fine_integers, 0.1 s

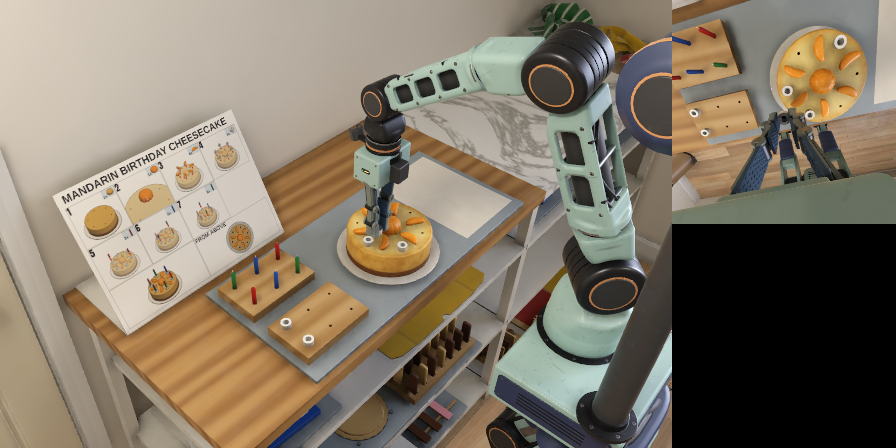R 448 48 159, 0 1 -100, 3 -100 -1, 18. Base. Camera -165 855 1016, 51 -57 -65, -74 -67 1
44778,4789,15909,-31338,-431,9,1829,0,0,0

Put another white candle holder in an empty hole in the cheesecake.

45502,566,16013,-31395,-428,-19,871,-18,10,-1
